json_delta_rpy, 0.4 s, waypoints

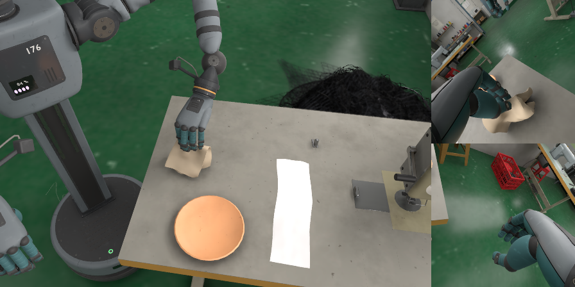R 410 -161 143, 0 0 -100, 100 0 0, 28, tips 15 25 124, 21 68 125, 4 68 125, -12 68 122, -28 71 109. L 328 247 85, 12 -20 -97, -47 85 -23, 0, tips 15 -39 125, 21 -53 126, 4 -53 126, -12 -47 122, -28 -49 110. Camera 828 -34 782, -51 38 -77, 60 80 1

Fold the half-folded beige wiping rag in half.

{"right": {"position": {"x": -0.3, "y": 0.1, "z": 0.1}, "thumb": {"thumb_x": 0.0, "thumb_y": 0.1, "thumb_z": 0.0}, "index": {"index_x": 0.5, "index_y": 0.2, "index_z": 0.4}, "middle": {"middle_x": 0.8, "middle_y": 0.4, "middle_z": -0.1}, "little": {"little_x": 0.0, "little_y": 0.2, "little_z": 0.0}}, "left": {"position": {"x": -30.4, "y": 52.7, "z": -36.1}, "rotation": {"roll": -5.4, "pitch": -2.6, "yaw": 0.2}, "thumb": {"thumb_x": 1.1, "thumb_y": -16.6, "thumb_z": -5.6}, "index": {"index_x": -1.0, "index_y": 9.3, "index_z": -3.3}, "middle": {"middle_x": 0.4, "middle_y": 3.9, "middle_z": -1.8}, "ring": {"ring_x": 0.0, "ring_y": -0.7, "ring_z": -0.1}, "little": {"little_x": 0.0, "little_y": -0.8, "little_z": 0.0}}}
